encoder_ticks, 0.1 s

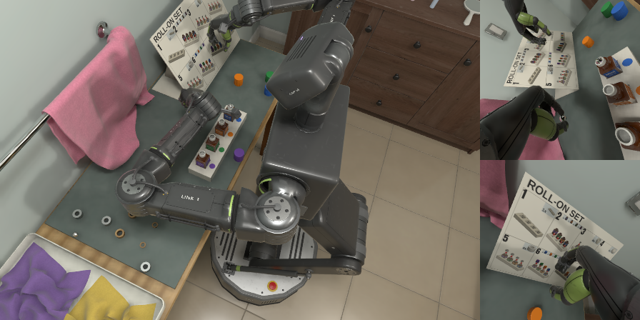R joints 58 105 -53 134 -113 69 -117, 352 -426 982, 0 1 -100, 91 -42 -1, 33, tips 15 23 124, 23 71 125, 6 71 125, -10 41 66, -21 39 60. L joints 84 6 -91 114 43 -69 35, 372 -149 926, 37 5 -93, -28 96 -6, 4, tips 15 -33 124, 16 -60 125, 7 -43 69, -10 -41 61, -21 -40 55. Torso joints 382. Base. Camera 95 491 1836, 7 -49 -87, -97 -25 6
2705,3243,1440,3571,764,2834,716,33,15,23,124,23,71,125,6,71,125,-10,41,66,-21,39,60,3001,2115,1011,3346,2536,1259,2451,4,15,-33,124,16,-60,125,7,-43,69,-10,-41,61,-21,-40,55,382,0,0,2048

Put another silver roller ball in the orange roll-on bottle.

2702,3243,1432,3573,755,2826,722,33,15,23,124,24,70,125,6,71,126,-10,41,65,-21,39,59,2987,2072,1023,3351,2548,1196,2538,0,16,-38,123,16,-54,124,7,-43,69,-10,-41,61,-21,-40,55,386,0,0,2048
